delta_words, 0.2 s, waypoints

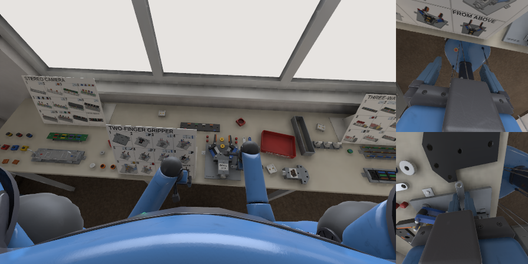R 223 861 295, 0 100 0, -6 0 -100, 15. L -92 775 187, 0 100 0, 100 0 -7, 94. Base. Camera 886, 0 86 51, 100 0 0

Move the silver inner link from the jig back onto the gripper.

R up 15 ccw 1 close 6 L right 0 tipaway 0 B500500500
